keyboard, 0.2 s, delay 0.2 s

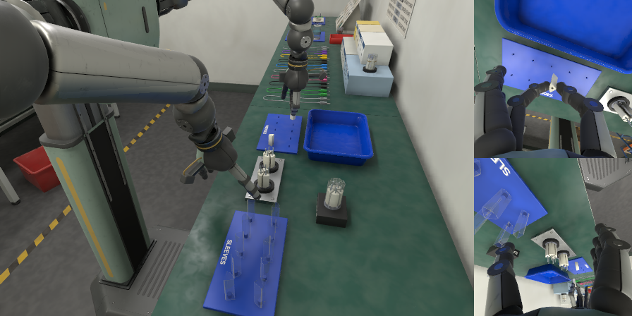R -28 464 562, 24 93 28, -75 0 66, 126, tips 0 -75 145, 23 74 147, 0 74 147, -23 74 147. L 177 464 932, 0 100 6, -1 6 -100, 7, tips 0 13 144, 23 -80 144, 0 -11 146, -23 -88 140. Base. Camera 568, -2 58 81, 100 3 0

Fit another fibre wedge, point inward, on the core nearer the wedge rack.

L> a9 r4 s24 e8 l1 x7 index 0 1 0 ring 0 2 0
